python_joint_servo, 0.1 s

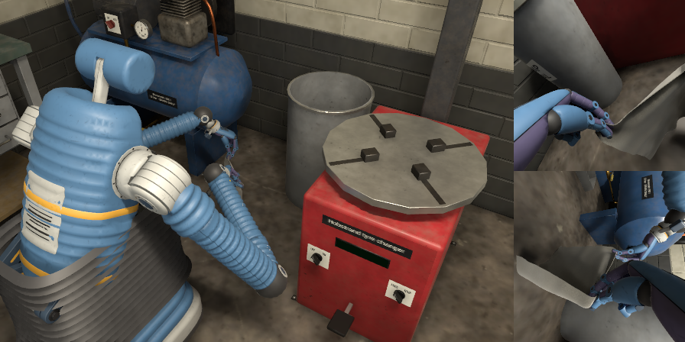R joints 47 29 -52 120 -4 -72 -2, 686 -79 323, 47 -39 -79, 65 76 1, 0, tips 8 40 143, 23 40 142, 6 49 146, -9 36 57. L joints 64 26 -41 90 53 -67 -5, 847 92 323, -9 -9 -99, -73 69 1, 0, tips 15 -37 143, 26 -46 144, 7 -43 143, -9 -36 57. Torso joints 30. Camera -512 -952 1584, 66 43 -62, 54 -84 -1
right.servo_j([0.828, 0.513, -0.899, 2.100, -0.069, -1.260, -0.026])
right.gripper.move(0.000)
right.move_thumb(0.008, 0.040, 0.143)
right.move_index(0.023, 0.040, 0.142)
right.move_middle(0.006, 0.049, 0.146)
right.move_ring(-0.009, 0.036, 0.057)
left.servo_j([1.118, 0.453, -0.710, 1.566, 0.921, -1.163, -0.094])
left.gripper.move(0.000)
left.move_thumb(0.015, -0.037, 0.143)
left.move_index(0.026, -0.046, 0.144)
left.move_middle(0.007, -0.043, 0.143)
left.move_ring(-0.009, -0.036, 0.057)
torso.move(0.030)

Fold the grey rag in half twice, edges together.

right.servo_j([0.839, 0.539, -0.919, 2.104, -0.048, -1.216, -0.071])
right.gripper.move(0.001)
right.move_thumb(0.018, 0.080, 0.132)
right.move_index(0.017, 0.023, 0.132)
right.move_middle(0.004, 0.022, 0.129)
right.move_ring(-0.009, 0.035, 0.058)
left.servo_j([1.164, 0.416, -0.725, 1.484, 0.996, -1.167, -0.215])
left.move_thumb(0.019, -0.080, 0.131)
left.move_index(0.016, -0.023, 0.131)
left.move_middle(0.004, -0.023, 0.129)
